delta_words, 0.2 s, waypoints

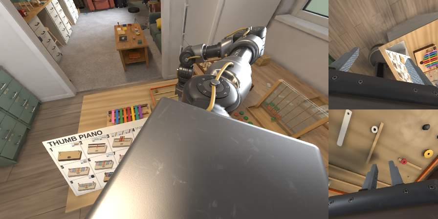R 113 596 553, 0 100 0, -59 0 -81, 27. L -568 220 58, 0 100 0, 41 0 91, 110. Head -66 52. Camera 1469, 0 79 62, 100 0 0

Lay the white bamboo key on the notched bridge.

R right 28 down 6 away 2 cw 10 L left 1 E501500
